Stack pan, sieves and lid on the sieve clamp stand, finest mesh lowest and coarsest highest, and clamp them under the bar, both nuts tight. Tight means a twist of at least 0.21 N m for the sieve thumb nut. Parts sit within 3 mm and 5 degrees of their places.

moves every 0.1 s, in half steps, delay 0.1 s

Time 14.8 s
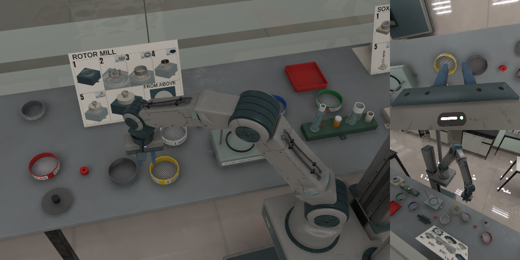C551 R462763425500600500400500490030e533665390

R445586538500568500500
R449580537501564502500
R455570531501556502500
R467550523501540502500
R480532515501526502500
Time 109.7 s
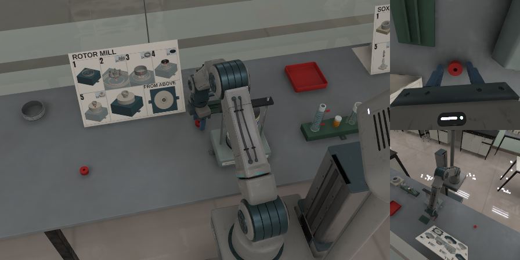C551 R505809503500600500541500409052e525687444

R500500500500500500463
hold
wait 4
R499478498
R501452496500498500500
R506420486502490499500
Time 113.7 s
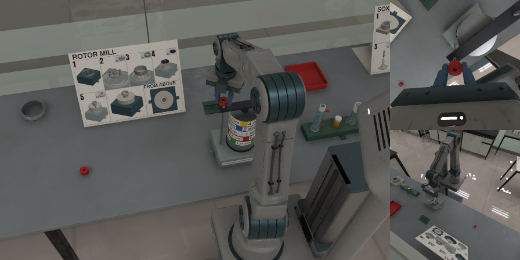C551 R525738469500600500593500464030e544646389

R505504509
R504506505
R501506504
R501508502
R501510502
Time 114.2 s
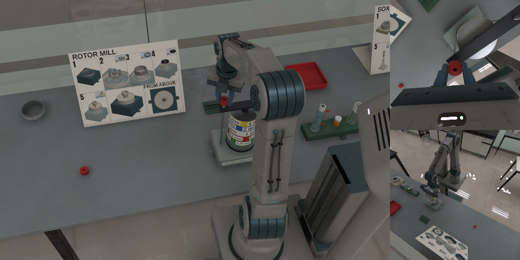C551 R526739470500600500593500463030e544646391

R500510500
R499508498
R500508500
R500510500
R500510500
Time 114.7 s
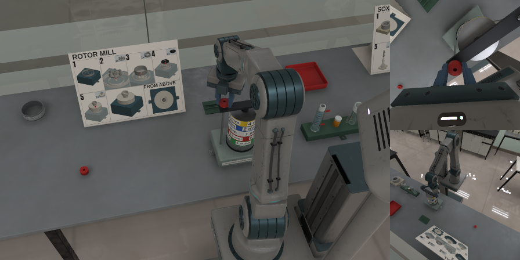C551 R526742470500600500593500464030e544647392

R498510501
R500508500
R500510500
hold
R500500500
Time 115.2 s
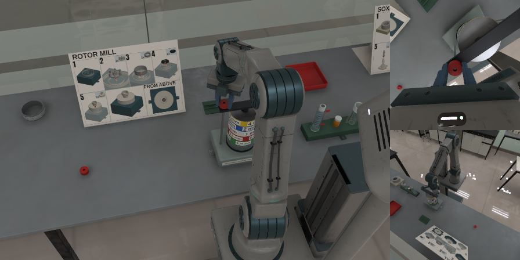C551 R526743470500600500593500464030e544647392

hold
hold
hold
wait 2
R500500500500544500504
R500500500500588500500
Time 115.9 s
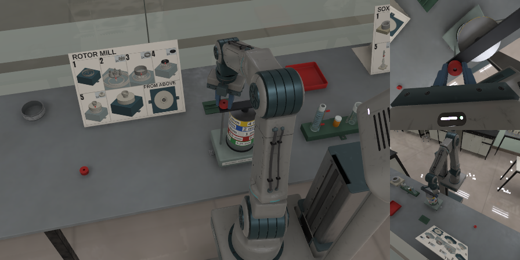C551 R526743470500600500592500460030e544647392

R500500500500604500500
R500500500500604500500
R500500500502604499500
R500500500502606499500
R500500500501606502500
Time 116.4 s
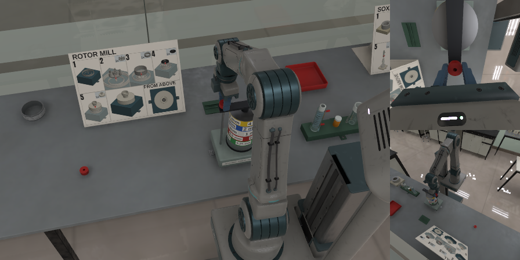C551 R526743470500600500519500402030e543647392

R500500500501606502500
R500500500502604499500
R500500500502604499500
R500500500501606502500
R500500500503606501500
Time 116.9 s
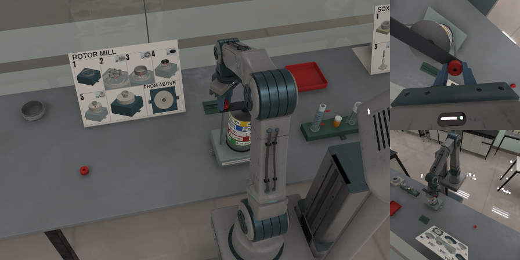C551 R526743470500600500422500437030e541647391

R500500500500606500500
R500500500500606500500
R500500500500604500500
R500500500501604502500e503500501
R500500500500606500500
